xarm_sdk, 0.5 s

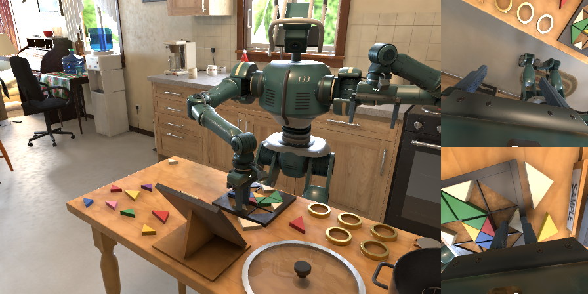R 515 -8 33, 0 0 -100, 98 -18 0, 29. L 255 318 282, 0 0 -100, 0 -100 0, 110. Base. Camera 1368 364 590, -82 -44 -36, -46 89 -1
right.set_servo_cartesian([515.1, -7.9, 33.2, 179.8, 0.1, 79.8])
right.set_gripper_position(221)
left.set_servo_cartesian([254.6, 318.4, 282.3, 180.0, -0.1, 0.1])
left.set_gripper_position(850)
base.move(0.0, 0.0, 0.0)

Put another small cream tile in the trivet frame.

right.set_servo_cartesian([516.3, -8.6, 30.7, 179.8, 0.1, 79.8])
right.set_gripper_position(206)
base.move(-0.1, -0.1, 0.0)
